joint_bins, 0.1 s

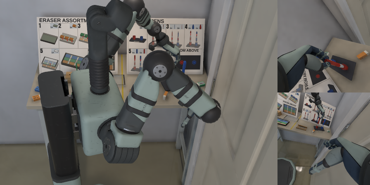R joints 160 -11 -19 124 -67 -23 -18, 373 -74 230, -34 24 -91, 65 76 -4, 81, tips 13 -10 103, 18 89 104, 3 89 105, -11 90 102. L joints 143 13 -43 104 -54 -12 -43, 491 365 153, 4 -2 -100, -88 48 -4, 6, tips 14 -30 104, 21 -49 105, 6 -48 105, -8 -36 47. Torso joints 675. Base. Camera -111 -895 1158, 25 71 -66, 96 -29 4

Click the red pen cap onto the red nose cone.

128 128 128 128 128 128 128 255 128 128 128 128 128 128 128 128 128 128 128 128 128 128 128 128 128 128 128 0 128 128 128 128 128 128 128 128 128 128 128 128 128 128 128 128
